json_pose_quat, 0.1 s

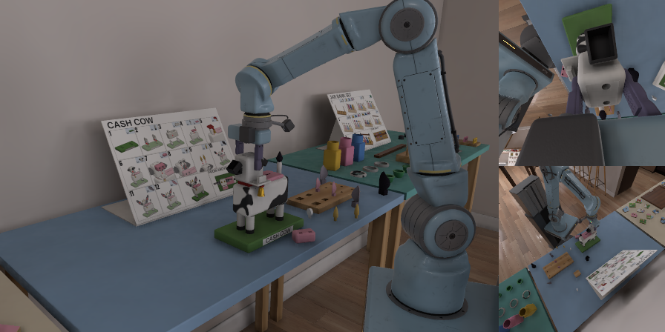R 462 -18 200, 0 -1 -100, 90 -43 0, 47. Base. Camera 191 893 461, 29 -92 -27, -95 -31 2
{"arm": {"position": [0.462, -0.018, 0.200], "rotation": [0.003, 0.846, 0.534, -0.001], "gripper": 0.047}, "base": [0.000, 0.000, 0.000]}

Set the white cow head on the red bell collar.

{"arm": {"gripper": 0.062}}
